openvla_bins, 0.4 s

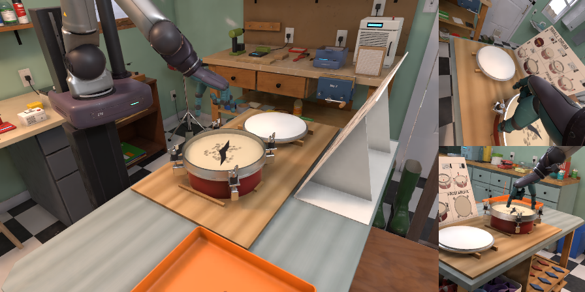R -12 -103 822, 4 87 50, 99 -12 12, 60, tips 15 -4 125, 15 99 125, 6 43 75, -10 40 66, -21 39 60. Base. Camera 469, -5 -86 -50

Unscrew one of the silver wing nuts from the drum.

129 141 135 128 128 128 91 128 137 128 128 118 128 128 128 128 128 128 128 128 128 128 128 128 128
